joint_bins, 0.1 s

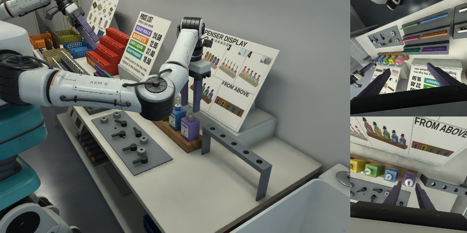R joints 77 57 -60 85 -99 108 35, 502 -389 987, 1 0 -100, -17 -98 -1, 48. L joints 92 55 -74 91 -67 75 -163, 540 173 1090, 21 -60 -77, 41 77 -48, 128. Torso joints 362. Base. Camera -178 -895 1445, 66 55 -51, 64 -77 0

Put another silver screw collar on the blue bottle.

137 132 118 136 136 128 122 96 130 127 129 127 129 130 128 255 124 128 128 128
